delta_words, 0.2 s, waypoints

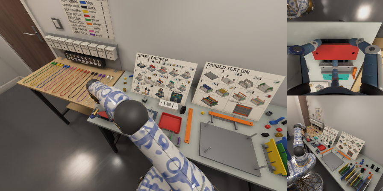R -237 639 406, 0 100 1, -64 0 77, 78, tips 0 -48 147, 44 25 147, -37 21 148. Base. Camera 1477, 0 75 67, 100 0 0

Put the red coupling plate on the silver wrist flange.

R right 20 up 40 cw 1 close 15t500505500i493501499m514491496 B500500500
